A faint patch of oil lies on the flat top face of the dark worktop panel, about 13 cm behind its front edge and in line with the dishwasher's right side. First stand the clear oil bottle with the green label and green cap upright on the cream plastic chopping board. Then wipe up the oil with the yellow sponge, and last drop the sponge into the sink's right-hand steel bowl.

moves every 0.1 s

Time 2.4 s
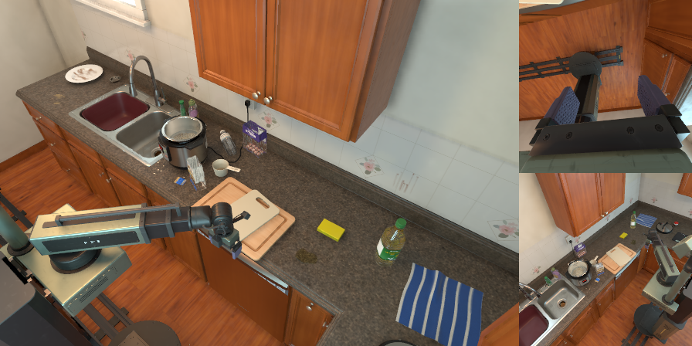C545 R468771420500600500580500440094e443722417

hold
B500497499
B500488495
B500477491
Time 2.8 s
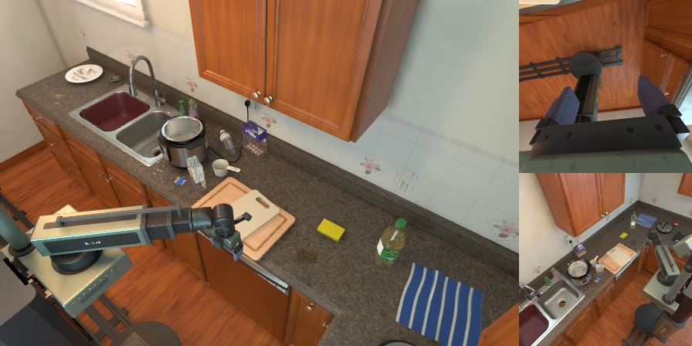C545 R471771417500600500579500439094e445722415

B500465487
B500455483
B501447479
B502442477
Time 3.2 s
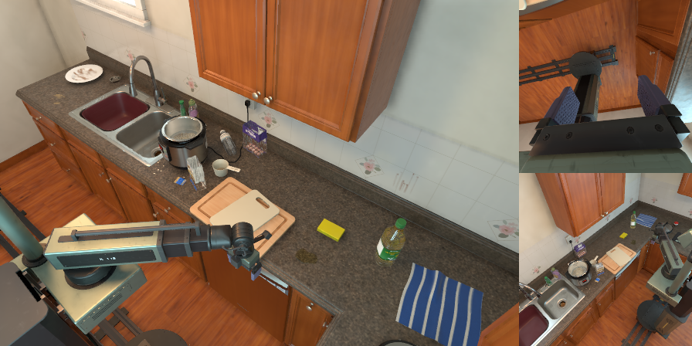C545 R489771397500600500576500435094e461722398

B503438475
B504436475
B505436475
B506438475
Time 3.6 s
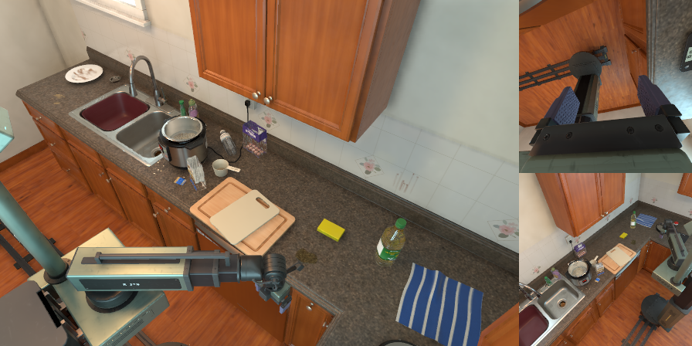C545 R512771370500600500571500429094e484722373

B507443477
B508450480
B507459484
B505468487
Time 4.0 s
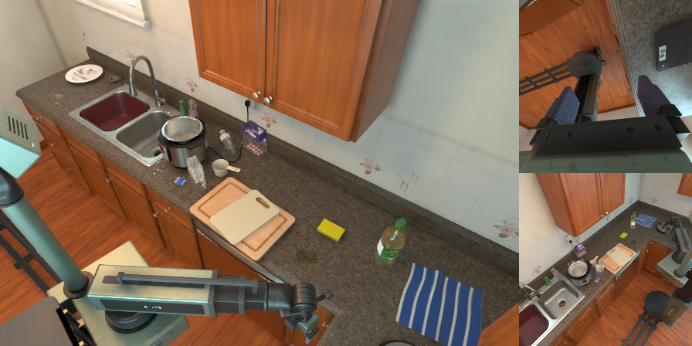C545 R530771349500600500567500425094e503722352

B504479491
B502490496
hold
hold
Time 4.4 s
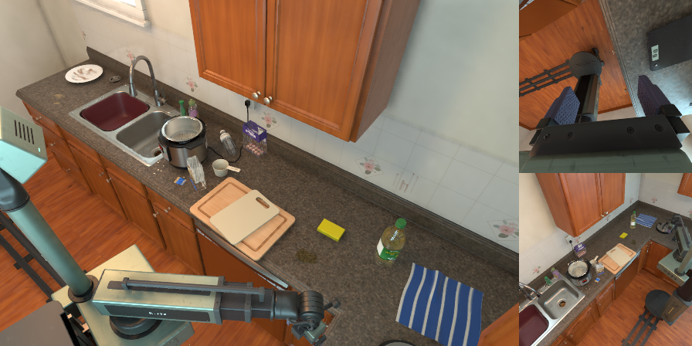C545 R532771345500600500566500425094e508722347

hold
hold
hold
hold
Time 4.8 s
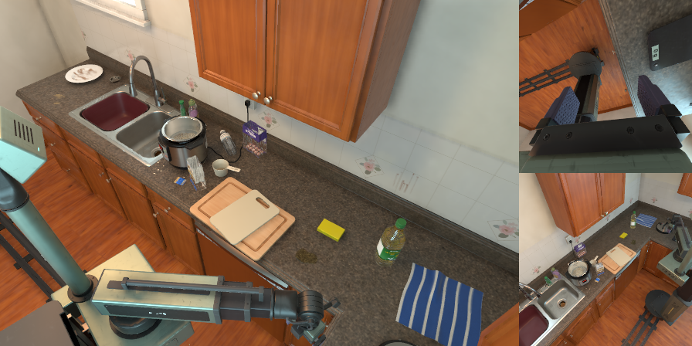C545 R532771346500600500566500425094e508722347

hold
R502500501
R516500506500501497500
R546499520500503490500
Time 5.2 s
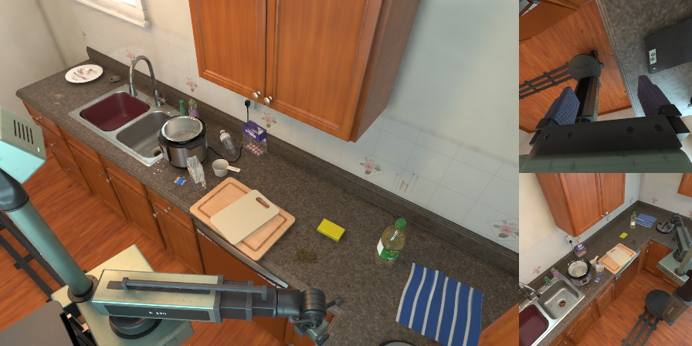C545 R535771347502600500565499424094e510722348

R582497540501506482500
R611493565504508475500
R628485592509509469500
R632477618515509467500
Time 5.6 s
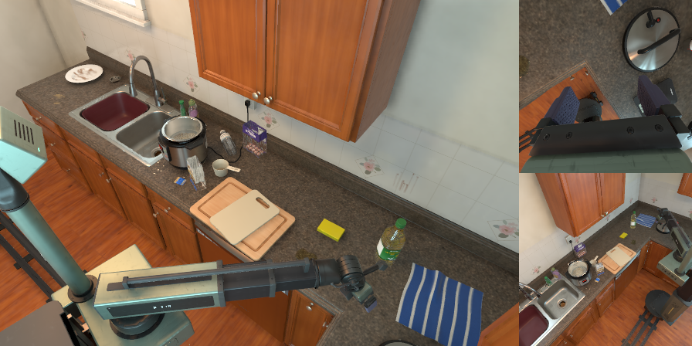C545 R587766380541591506550482415094e538722369

R621470636521507468500
R600466641524505471500
R573466628524503476500
R546471600520500483500
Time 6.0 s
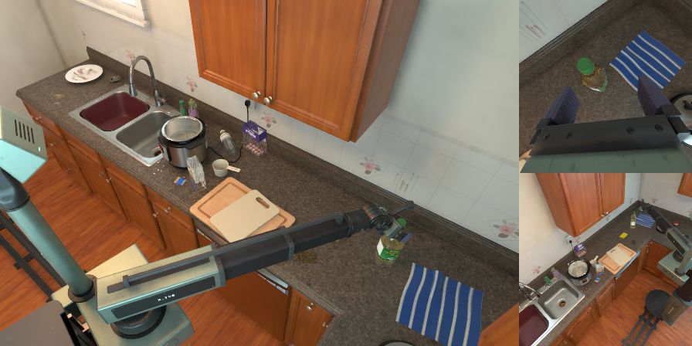C545 R626754437571565527539495408094e566722411

R524481561513499489500
R508490524
hold
R499498500
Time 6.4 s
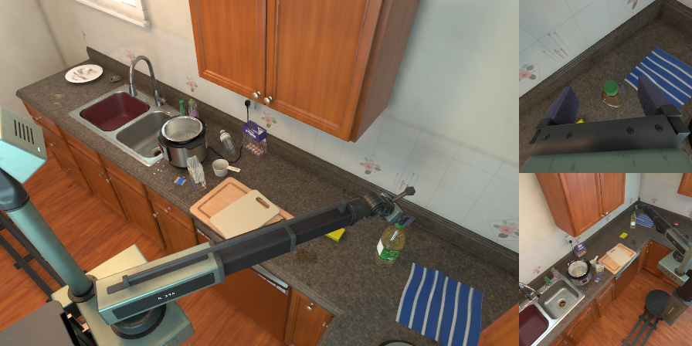C545 R630750448575558532539500408094e570722422

hold
hold
R500504500e500504500
R500512500e500512500
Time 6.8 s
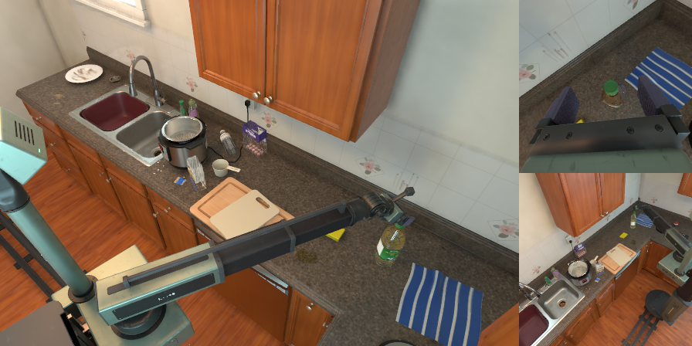C545 R630751448575557532539500408094e570723422

R501520500e501519500
R501526500e502522500
R500529500e502522501
R499527500e501522501
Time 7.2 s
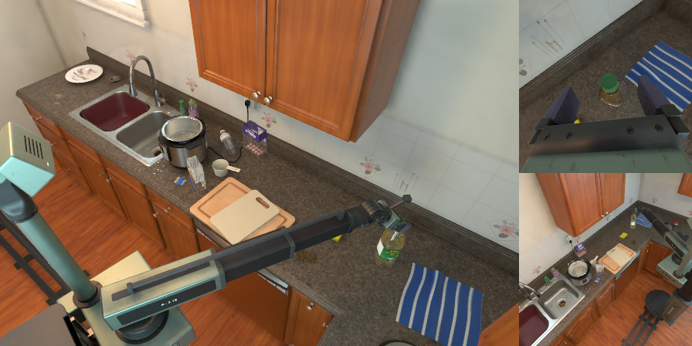C545 R630762448574559532539500408094e571732422

R500525500e500521500
R500525500e500521500
R500523500e500521500
R500518500e498521499
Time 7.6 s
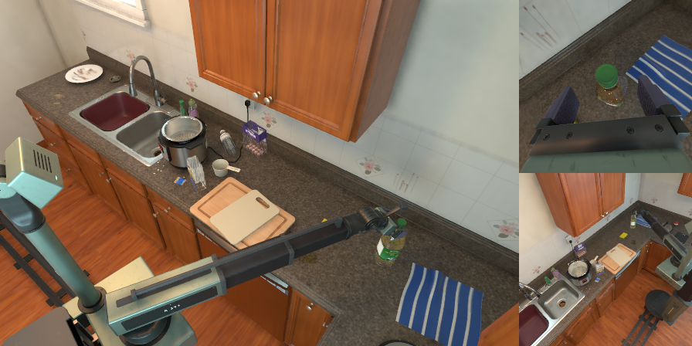C545 R630772448575558532539500408094e571742422

R500510500e499512499
hold
hold
R500499500
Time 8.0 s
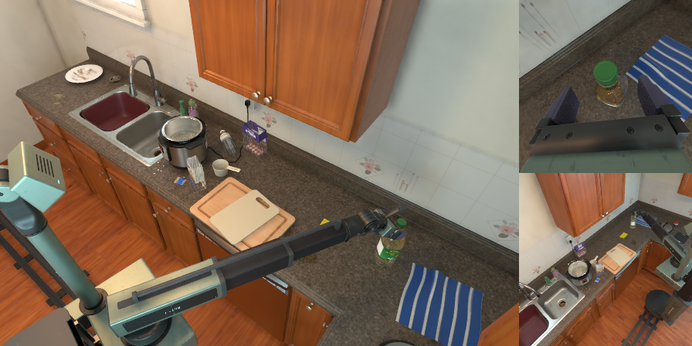C545 R630773448575557532539500408094e570745422

hold
hold
R505500502
R512500504500500500460
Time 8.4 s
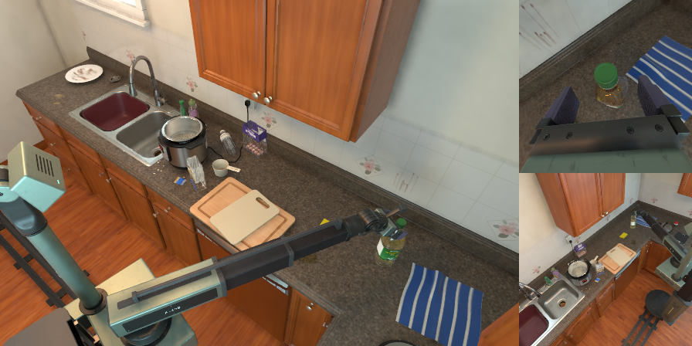C545 R631773448575557532539500408094e571745423

R519500506500500500460
R524500508500500500460
R521500508
R514500505500500500460
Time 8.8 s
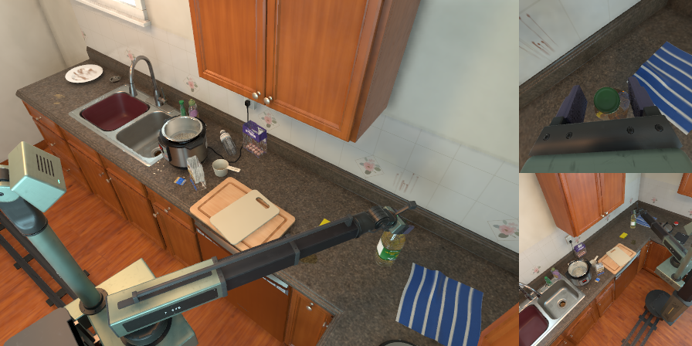C545 R641773452575557532539500408060e580745426

R507499502500500500460
R502499501500500500460
R500500501500500500462
hold
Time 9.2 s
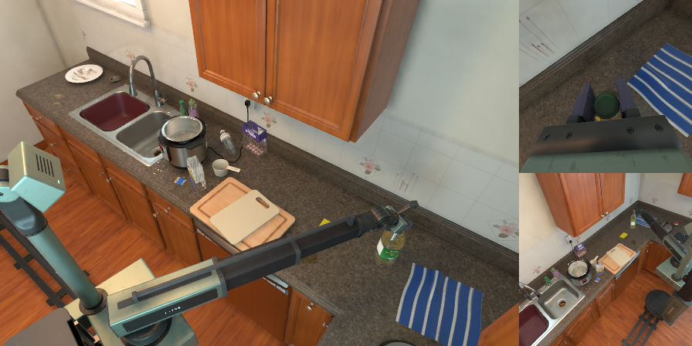C545 R642773452575557532539500408036e582745426

R500499500
R500496500e500496500
R500488500e500489500
R499479499e499482500
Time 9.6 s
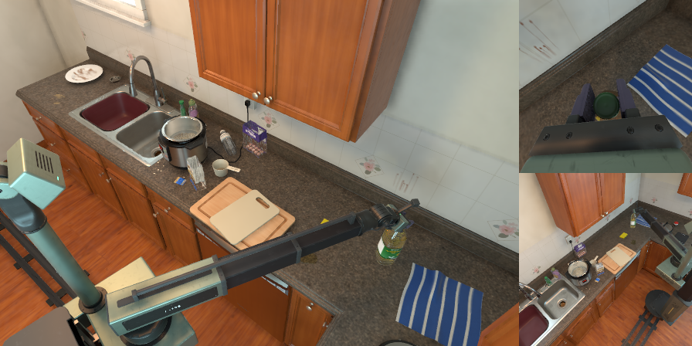C545 R642770452575557532539500408036e582743427

R497474499e498478499
R498476499e498479499
R498483500e500485500
Re500495500
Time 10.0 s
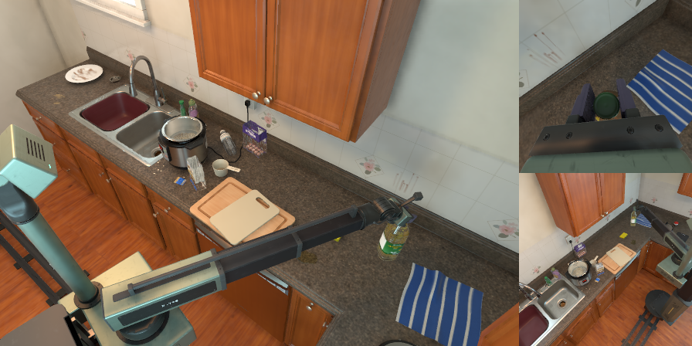C545 R642761452575557532540500408036e582734427

R499499499
hold
hold
hold
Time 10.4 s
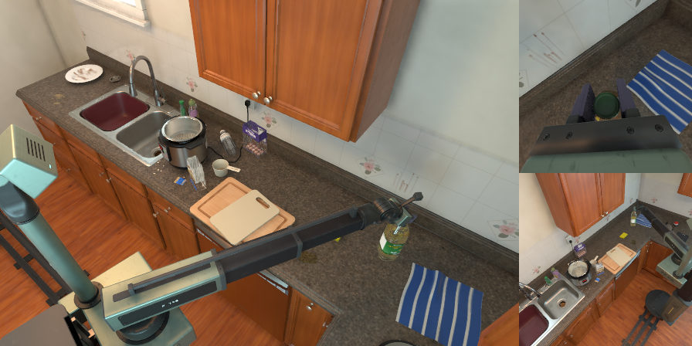C545 R642762452575557532539500408036e582734426

hold
R498499501
R490498507500499500500
R473498522500497500500
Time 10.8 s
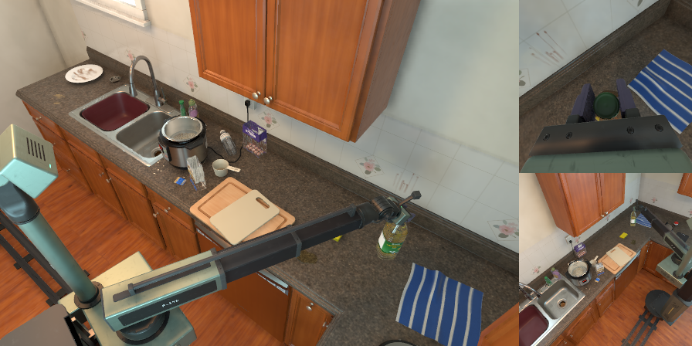C545 R639762455575557533541499409036e581734427

R450499542500493500500
R426500559501490501500
R403500569501487501500
R382500573501484501500
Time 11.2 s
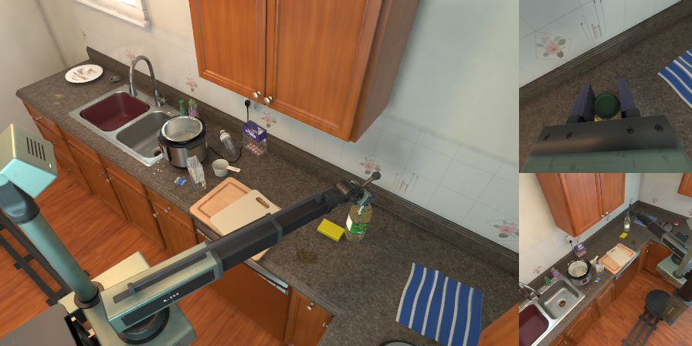C545 R604761481569557545555500417036e555733443

R366500570500483500500
R357500562500482500500
R354500550500480501500
R356499536500480501500
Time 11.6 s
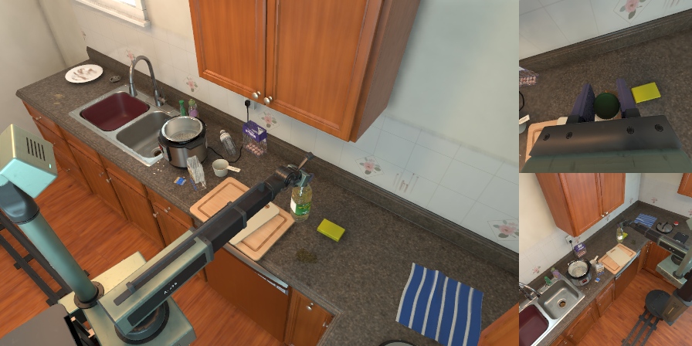C545 R541762506554557562575500434036e505734457

R365499521500482501500
R381500509500484500500
R402500501500486500500
R424500496500488500500
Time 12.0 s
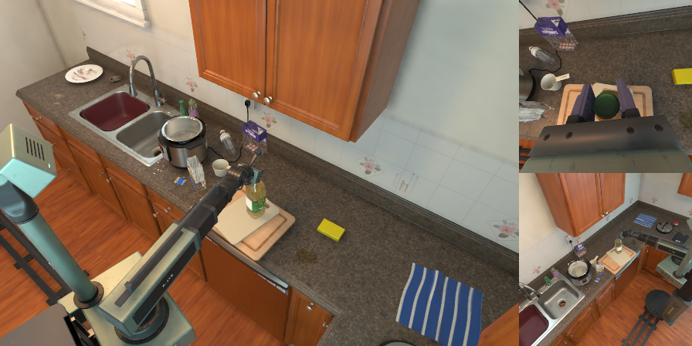C545 R497761510540557571587500450036e465733453

R448500495500491500500
R473500497
R492500499
R500500499
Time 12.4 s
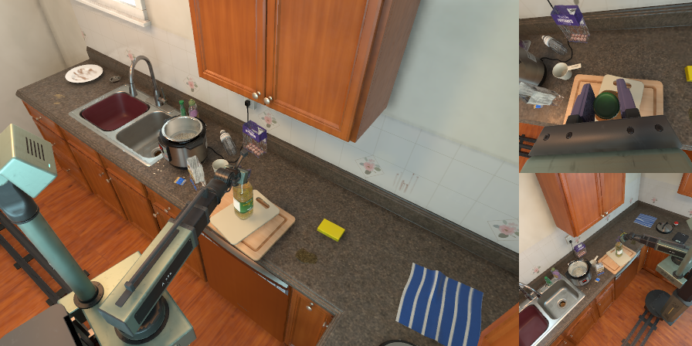C545 R482761509535557574591500458036e455733450

hold
hold
hold
hold
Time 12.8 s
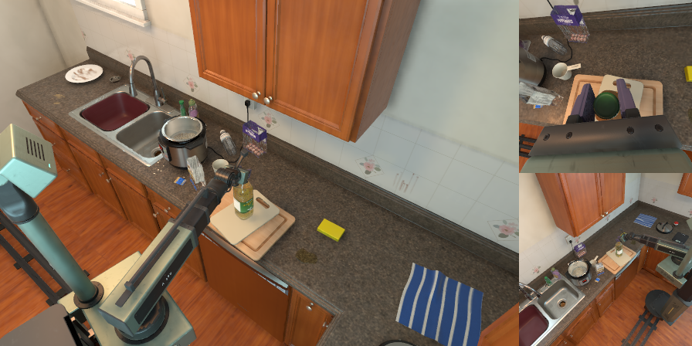C545 R483761509535557574591500457036e455733450

hold
hold
R499501499e500503499
R499502499e500504500
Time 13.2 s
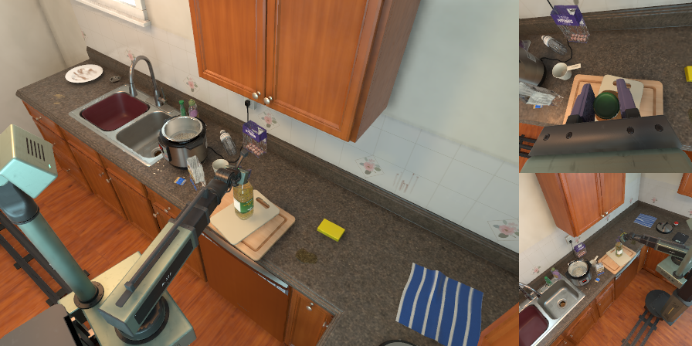C545 R483762509535557574591500457036e455734450

R499502499e500505500
R500503499e500505499
R500503499e501505500
R500504499e500506499
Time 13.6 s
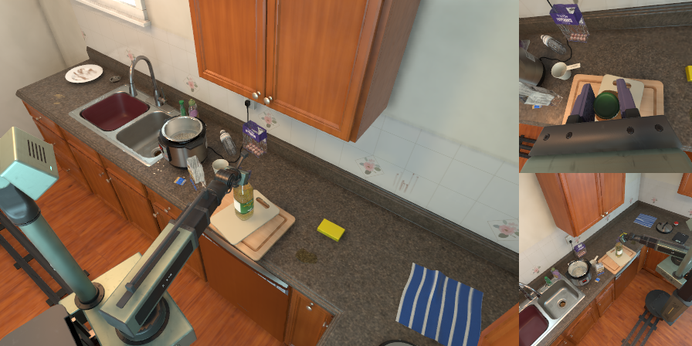C545 R483763509535557574591500457036e455735450

R499504499e499506499
R499504499e499506499
R499504499e500506499
R500504498e500506499
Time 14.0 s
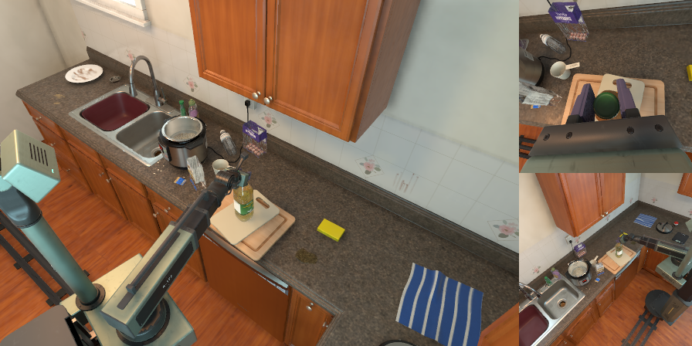C545 R483765509535557574591500457036e455737450

R500503498e500505500
R499502499e500504500
R499502499e500504501
Re500503500
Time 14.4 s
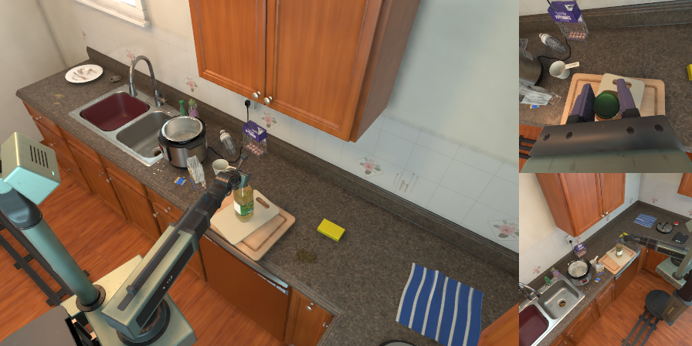C545 R482766508535557575591500457036e455739450

hold
hold
hold
hold
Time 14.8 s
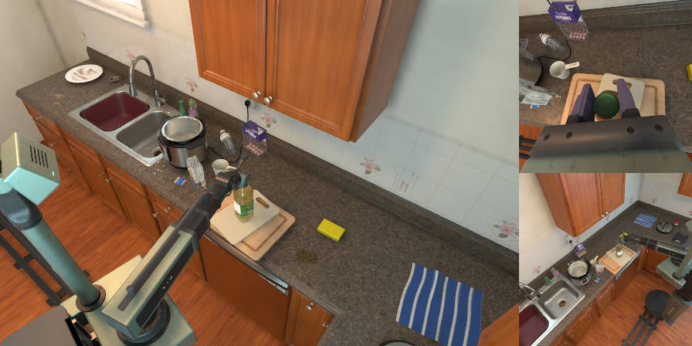C545 R482766508535557575591500458036e455739449

R500499500500500500500
hold
hold
hold
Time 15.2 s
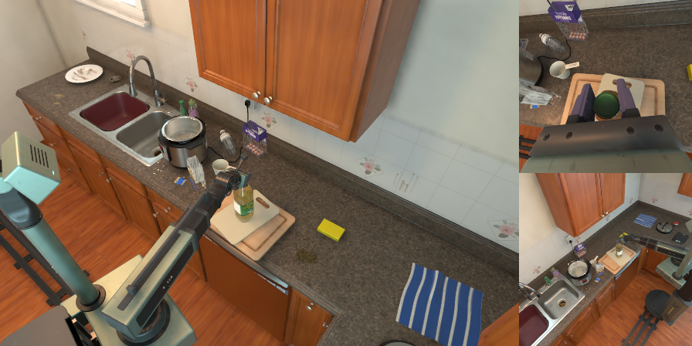C545 R482766508535557574591500458036e455738449

hold
hold
hold
hold
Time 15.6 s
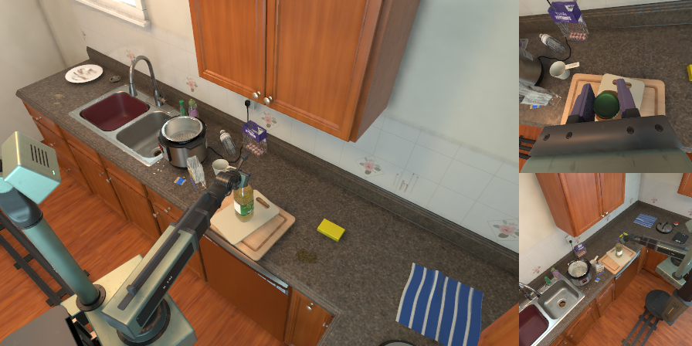C545 R483766509535557575591500458036e455738449

R500501499500500500540
R500501499500500500540
R499500499500500500540
R500501500500500500540
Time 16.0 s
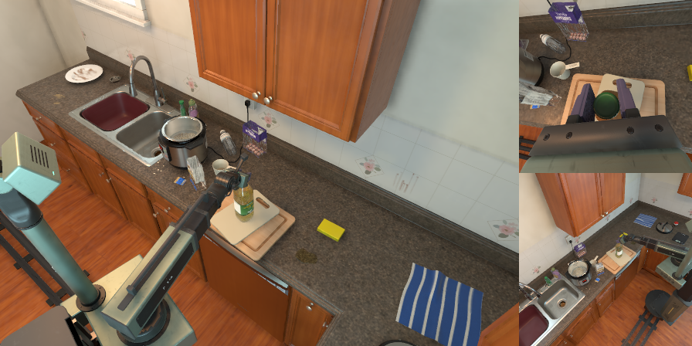C545 R482766509535556575591500458036e455739449

R500501500500500500540
R500500500500500500540
R500500500500500500530
hold
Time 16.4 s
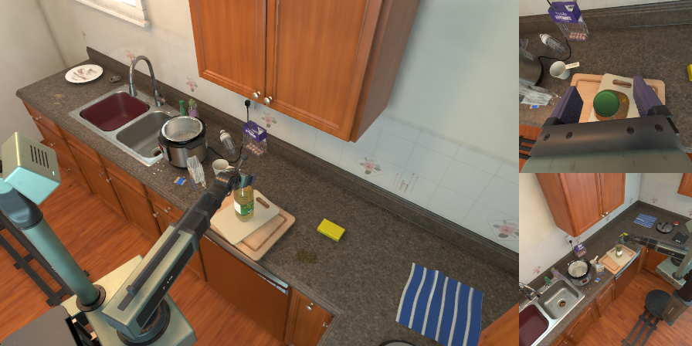C545 R482766508535557575591500458088e455739449

hold
hold
hold
hold
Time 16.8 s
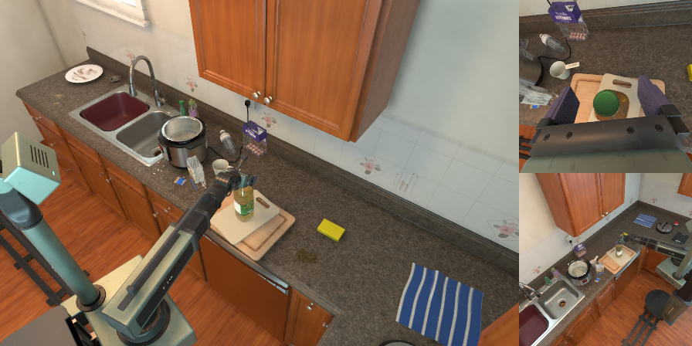C545 R482766508535557575591500458094e455739449

R500498500
R500492500e500492500
R500484500e500484500
R500477500e499480499
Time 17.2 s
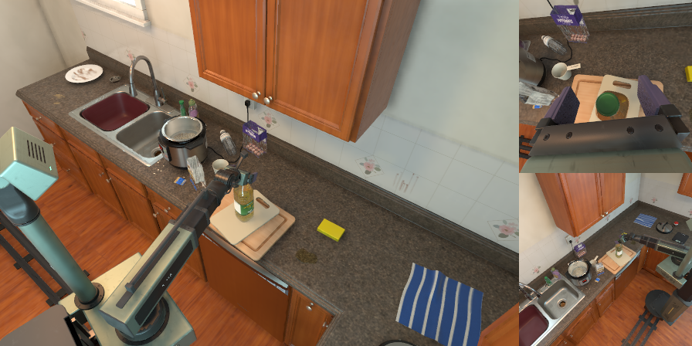C545 R482761508535557575591500458094e455735449

R500472500e499478498
R500473500e499478498
R500474500e500478499
R500475500e500479500
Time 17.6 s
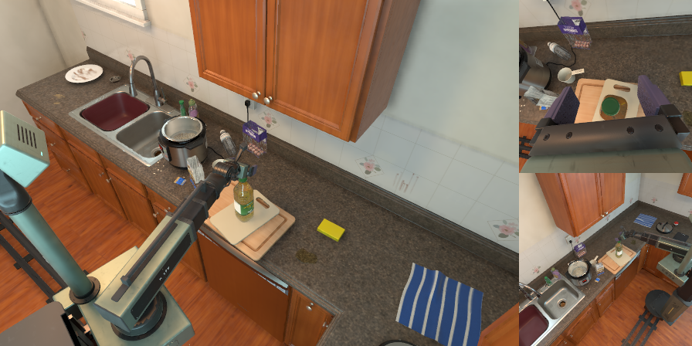C545 R482751508535555576591500458094e455725449

R500479500e500478501
R500487500e501484502
hold
hold
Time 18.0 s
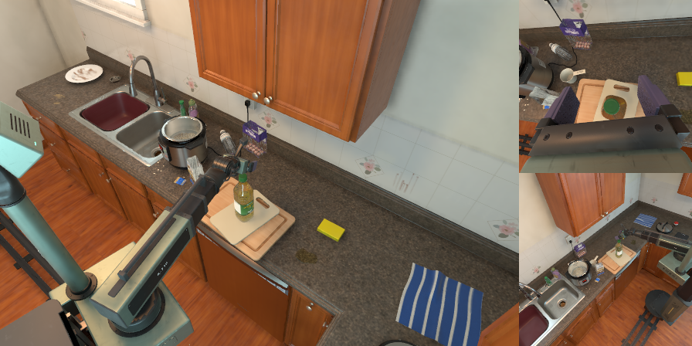C545 R482746508535557575591500458094e455718449

hold
hold
hold
R507503501499502503500
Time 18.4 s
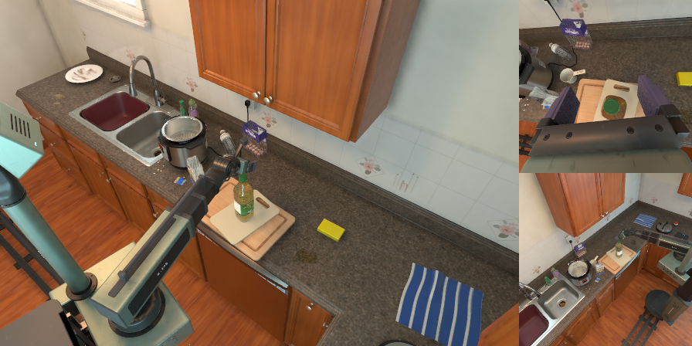C545 R482746508535557575591500458094e455719449

R524509504497508509500
R546517507495517518500
R569525506492526526500
R588529501490535531500
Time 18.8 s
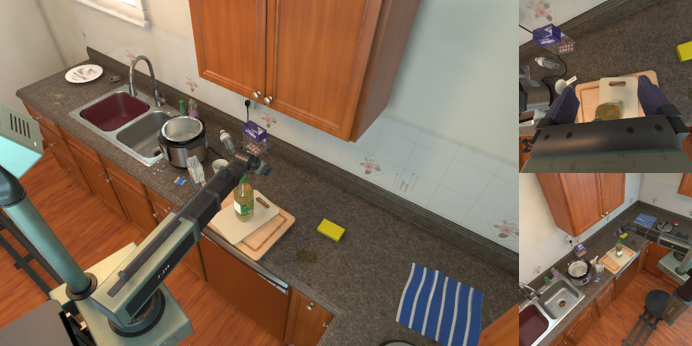C545 R507755511535574558569521431094e472719459

R601530492489543534500
R608527481488549535500
R608522471487551532500
R602516464487549528500
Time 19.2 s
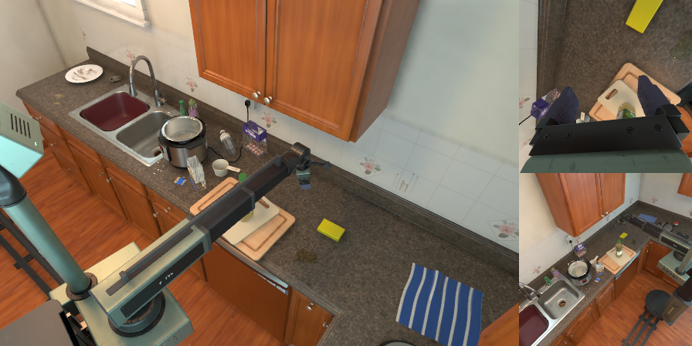C545 R553765502519596521492523403094e519719473

R589510462487545523500
R571505465488537518500
R549502473491526512500
R526500485495514506500
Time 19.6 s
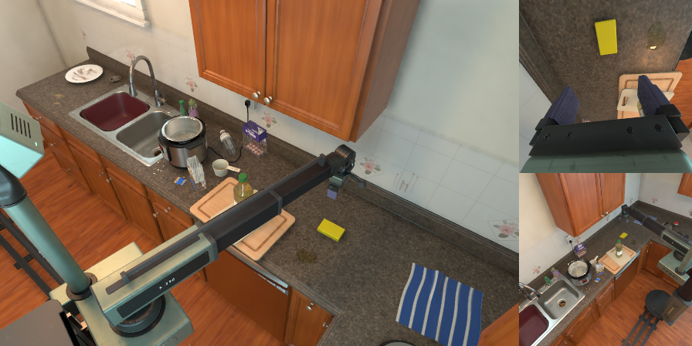C545 R581767488501600501444501417094e559719473

R508500494498505502500
R500500499499501500500
R500500500
hold
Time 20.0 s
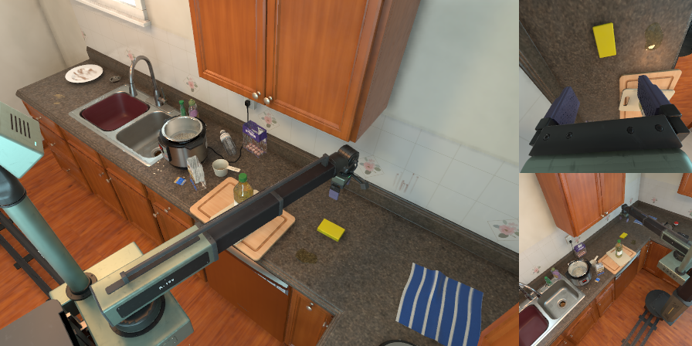C545 R582767488500600500442500419094e562719473

hold
R500503500
R500507500e499507500
R500512500e499512500
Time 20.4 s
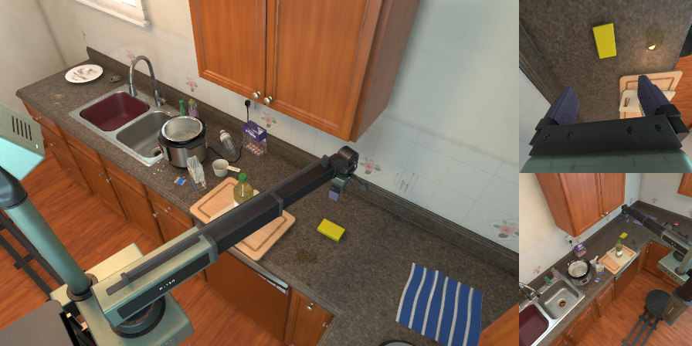C545 R582769488500600500442500419094e562720472

R500516500e499516500
R500520500e500519500
R500523500e500521500
R500527500e500522500
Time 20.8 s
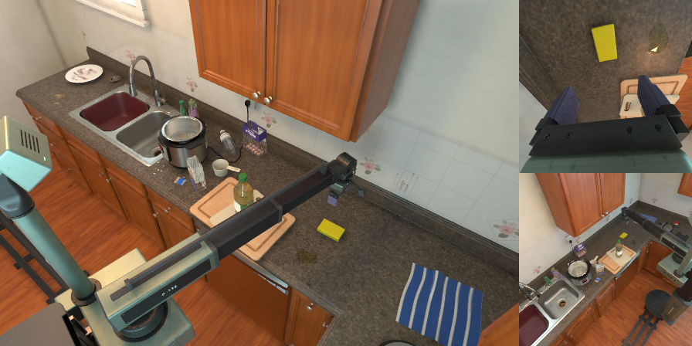C545 R581778488500600500442500419094e562728472

R500529500e500522500
R500529500e500522500
R500528500e500521500
R500527500e500521500
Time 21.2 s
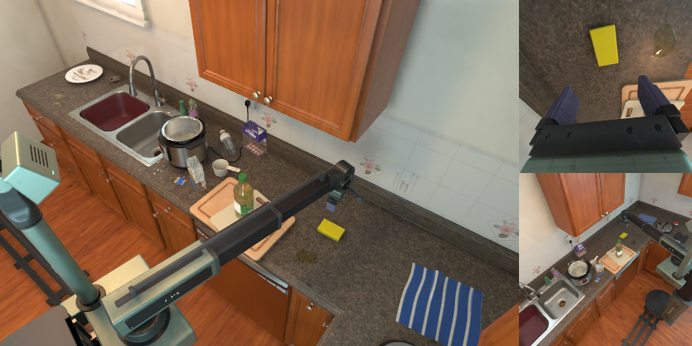C545 R581788488500600500442500419094e562738472

R500529500e500522500
R500529500e500522500
R500529500e500522500
R500529500e500521500
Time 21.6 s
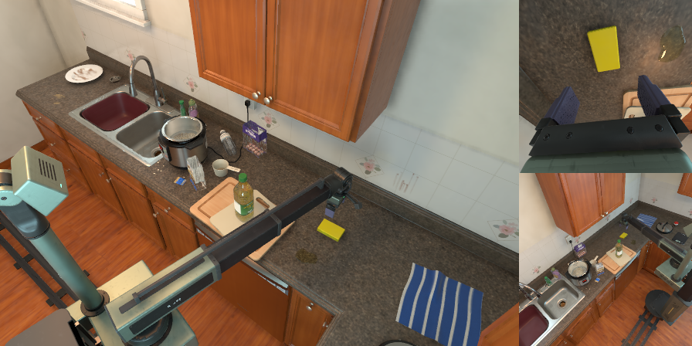C545 R581798488500600500442500419094e562748472

R500529500e500522500
R500529500e500522500
R500528500e500521500
R500528500e500521500
